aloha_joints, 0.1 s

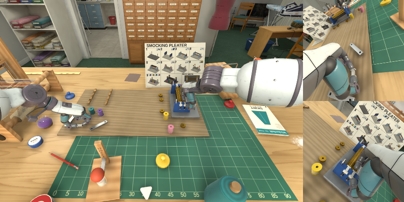R joints 115 53 -108 110 53 -53 63, 740 -187 84, 0 0 -100, 98 18 0, 18, tips 24 31 134, 25 85 134, 8 55 81. L joints 112 70 -114 97 121 -42 -60, 653 377 8, 0 0 -100, -40 92 0, 10, tips 24 -36 133, 26 -78 134, 9 -54 82. Torso joints 491. Base. Head 0 41. Camera 193 0 584, 75 0 -66, 0 -100 0
[1.954, 1.218, -1.985, 1.696, 2.117, -0.730, -1.039, 0.09, 0.024, -0.036, 0.133, 0.026, -0.078, 0.134, 0.009, -0.054, 0.082, 2.005, 0.917, -1.890, 1.925, 0.918, -0.921, 1.097, 0.15, 0.024, 0.031, 0.134, 0.025, 0.085, 0.134, 0.008, 0.055, 0.081, 0.491, 0.000, 0.000, 0.000, 0.000, 0.722]

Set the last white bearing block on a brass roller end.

[1.975, 1.223, -1.994, 1.706, 2.114, -0.735, -1.030, 0.00, 0.024, -0.038, 0.132, 0.026, -0.075, 0.133, 0.009, -0.054, 0.082, 2.052, 0.924, -1.906, 1.937, 0.955, -0.927, 1.086, 0.16, 0.024, 0.031, 0.134, 0.025, 0.085, 0.134, 0.008, 0.055, 0.082, 0.491, 0.000, 0.000, 0.000, 0.000, 0.724]
